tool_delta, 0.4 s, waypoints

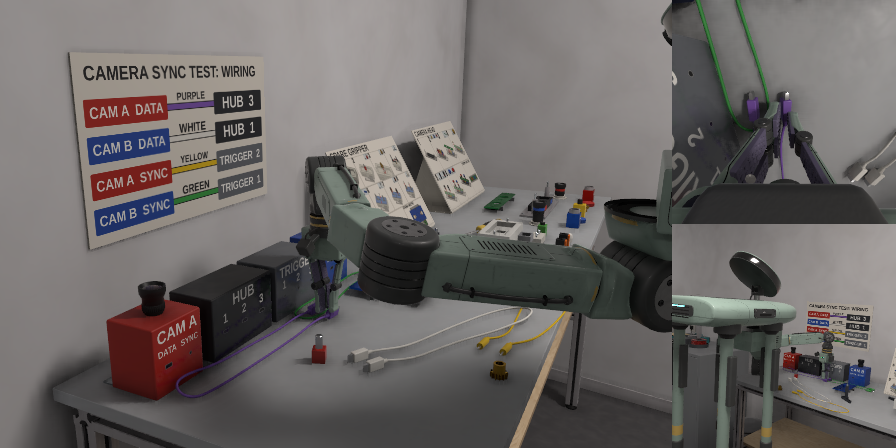R -14 436 1103, 2 100 -2, 84 -2 -54, 9. Base. Camera 1330, 0 25 97, 100 0 0

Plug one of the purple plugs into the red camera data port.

R500516506491500500501
